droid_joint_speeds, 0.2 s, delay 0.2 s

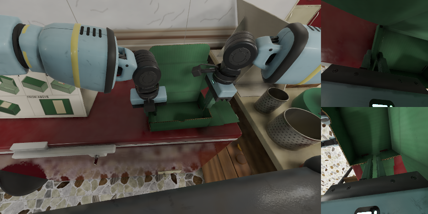R joints 129 53 -98 114 95 -83 -27, 476 -234 66, 1 7 -100, 100 -5 1, 12. L joints 140 8 -115 96 104 -65 80, 482 -13 39, 7 -2 -100, -4 -100 2, 20. Torso joints 353. Base. Head -8 52. Camera 206 -11 425, 61 -9 -79, -14 -99 0

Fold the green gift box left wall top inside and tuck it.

[0.00, 0.00, 0.00, 0.00, 0.00, 0.00, -0.01, 0.87, 0.00, 0.02, 0.01, 0.02, -0.01, 0.02, -0.03, 0.92, -0.001, 0.000, 0.000, 0.00, 0.00, 0.00]
